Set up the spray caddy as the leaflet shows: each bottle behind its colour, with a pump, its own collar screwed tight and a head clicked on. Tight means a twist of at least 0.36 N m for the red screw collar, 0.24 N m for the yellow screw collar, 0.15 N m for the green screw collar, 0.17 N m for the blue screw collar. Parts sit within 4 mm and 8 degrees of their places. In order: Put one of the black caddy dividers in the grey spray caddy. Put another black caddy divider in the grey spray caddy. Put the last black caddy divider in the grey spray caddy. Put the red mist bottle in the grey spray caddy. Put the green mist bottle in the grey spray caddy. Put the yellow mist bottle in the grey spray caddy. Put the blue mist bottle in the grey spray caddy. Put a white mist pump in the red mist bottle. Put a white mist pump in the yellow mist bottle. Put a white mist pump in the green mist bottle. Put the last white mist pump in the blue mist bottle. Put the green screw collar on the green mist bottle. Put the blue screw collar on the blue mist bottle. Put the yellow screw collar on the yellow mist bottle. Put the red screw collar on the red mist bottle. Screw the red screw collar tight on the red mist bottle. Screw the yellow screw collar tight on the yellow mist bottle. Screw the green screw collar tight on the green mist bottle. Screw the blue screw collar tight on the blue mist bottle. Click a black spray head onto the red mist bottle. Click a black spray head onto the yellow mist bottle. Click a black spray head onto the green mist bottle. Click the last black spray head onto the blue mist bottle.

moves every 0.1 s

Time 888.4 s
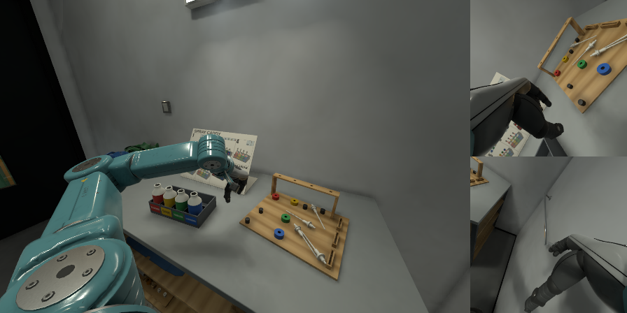C521 R601535173500600500582500557096t515488623i521606624m504606625e576544116 L502580367486597518433504426025t515482625i515428625m506456574e418547337 E555521

L551513491505505505500t500491500i500505500
L550513491506506506500t500491500i500505500e553501526
L550512491506506506500t500498499i500505499m500500499e557500520
L550511491506505505500t500499500i500502500m501500500
L550514490505505505500t500498500i500501500
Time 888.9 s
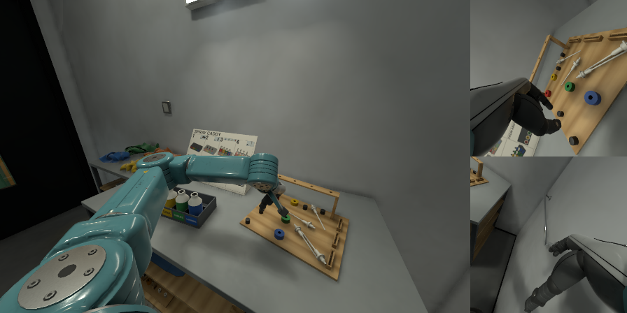C521 R601536173500600500582500557096t515488623i521606624m504606625e576545116 L530587363478593530426504433014t515475624i515435625m506457574e449549350 E555521

L550514491505506506500t501492499i501505499m500500499
L550513491506506506500t500498500i499500500m499500500
L550513490506506505500t500497499i500503499
L550513490505506505500t499502501i499497501m500500501e553502492
L550512491505506505500t500501500
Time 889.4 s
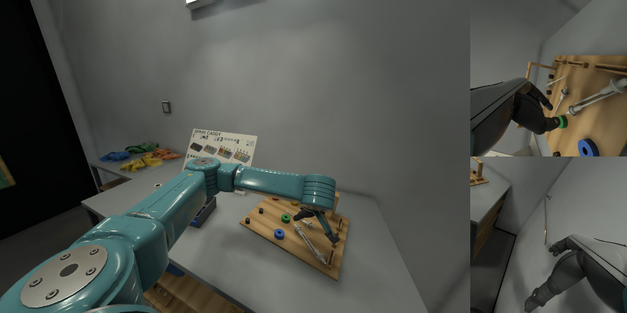C521 R601535173500600500582500557096t515488623i521606624m504606625e576545116 L557594358471586541419501441010t515471624i515436625m506457574e479551349 E555521

L548511492506505505500
L539510493505504504500
L527508495503504502500
L514504498
L504501500500501500500
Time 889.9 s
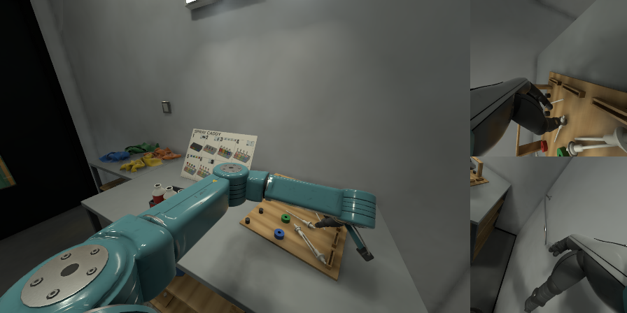C521 R601535173500600500582500557096t515488623i521606624m504606625e576545116 L572598355469582548416500446011t515472624i515435626m506457574e497553343 E555521

hold
hold
L497506504
L495513509501500500500
L493517511
